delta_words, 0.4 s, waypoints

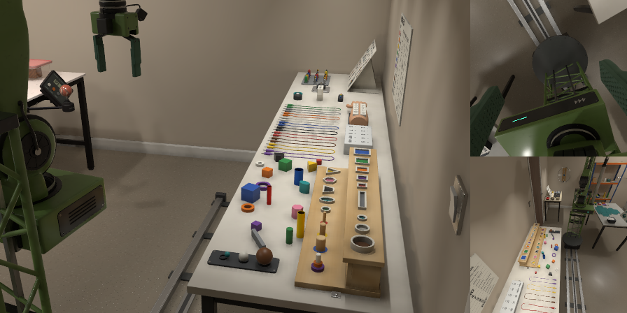R -295 276 1245, 0 100 0, 87 0 -49, 104. Base. Camera 826, 0 38 92, 100 0 0

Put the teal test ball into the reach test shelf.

R right 0 tipaway 0 B482497370
